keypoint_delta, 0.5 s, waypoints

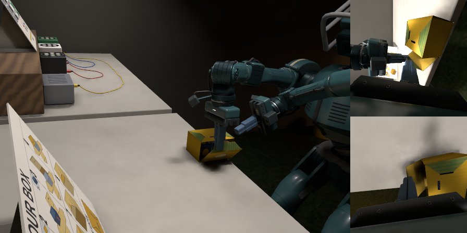R 162 399 839, 5 99 -11, -41 12 90, 0. L 228 371 896, -81 41 -42, 43 90 7, 0. Base. Camera 474, 3 36 93, 100 -9 0

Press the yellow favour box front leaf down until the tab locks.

R500500500502499496498500504 L463507480501502499498493499 B500500500
